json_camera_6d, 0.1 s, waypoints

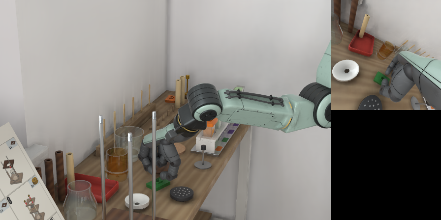R -16 171 1405, -2 94 35, -71 -26 65, 7, tips 22 38 129, 24 75 131, 8 52 90, -13 48 80. Base. Camera 681, 1 -94 -35
{"arm": {"position": [-0.016, 0.171, 1.405], "rotation": [-0.701, 0.239, -0.672, -0.713, -0.256, 0.653], "gripper": 0.007, "thumb": [0.022, 0.038, 0.129], "index": [0.024, 0.075, 0.131], "middle": [0.008, 0.052, 0.090], "ring": [-0.013, 0.048, 0.080]}, "base": [0.000, 0.000, 0.000]}

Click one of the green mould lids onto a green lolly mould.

{"arm": {"position": [-0.016, 0.174, 1.406], "rotation": [-0.696, 0.247, -0.674, -0.718, -0.252, 0.649], "gripper": 0.007, "thumb": [0.022, 0.038, 0.129], "index": [0.024, 0.075, 0.131], "middle": [0.008, 0.052, 0.090], "ring": [-0.013, 0.048, 0.079]}, "base": [0.000, 0.000, 0.000]}
